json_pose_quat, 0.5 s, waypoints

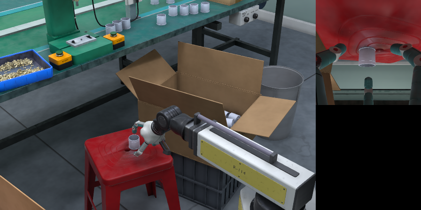R 482 -443 500, 45 -46 -76, 89 34 32, 88, tips 0 -52 147, 45 26 146, -45 26 146. Camera 338 959 1513, 5 -86 -51, -100 -4 -2
{"arm": {"position": [0.482, -0.443, 0.500], "rotation": [0.341, 0.574, 0.743, -0.047], "gripper": 0.088, "thumb": [0.000, -0.052, 0.147], "index": [0.045, 0.026, 0.146], "middle": [-0.045, 0.026, 0.146]}}

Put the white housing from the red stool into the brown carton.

{"arm": {"position": [0.512, -0.480, 0.478], "rotation": [0.270, 0.588, 0.761, -0.038], "gripper": 0.076, "thumb": [0.000, -0.046, 0.147], "index": [0.039, 0.022, 0.146], "middle": [-0.039, 0.022, 0.146]}}
